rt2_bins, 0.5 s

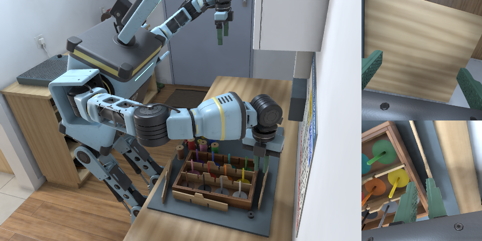R 649 -244 101, 0 -1 -100, 99 -15 0, 15. L 401 344 309, 0 0 -100, 0 100 0, 110. Base. Camera 700 -957 751, -33 77 -55, 94 33 -9

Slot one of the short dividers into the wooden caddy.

0 137 126 111 129 128 148 220 128 128 128 128 128 128 0 128 128 128
